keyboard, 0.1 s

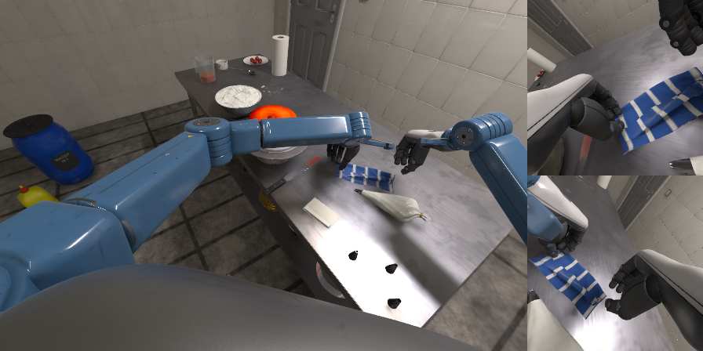R 521 559 548, 0 100 0, 7 0 100, 26, tips 21 43 176, 30 90 178, 6 90 178, -18 90 172, -39 94 155. L 332 629 627, -2 100 -4, -31 -5 -95, 13, tips 22 -49 177, 30 -83 178, 6 -84 178, -18 -85 172, -39 -87 155. Camera 651, 0 75 67, 100 0 0

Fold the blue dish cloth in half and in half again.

-
